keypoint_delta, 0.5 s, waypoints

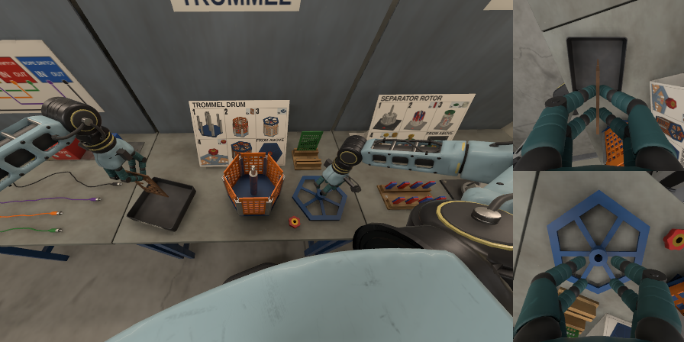R 276 597 322, 0 100 0, -85 0 -52, 33, tips 19 -25 131, 19 25 131, -19 24 131, -19 -25 131. L -380 453 291, 0 100 0, 26 0 97, 0, tips 19 6 131, 19 -8 130, -19 -8 130, -19 6 130. Base. Camera 695, 0 83 55, 100 0 0

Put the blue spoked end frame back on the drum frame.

R499565500506499501497499498t500500500i500500500m500500500r500500500 L500500500t500486493i500525485m500522487r500479488 B500500500
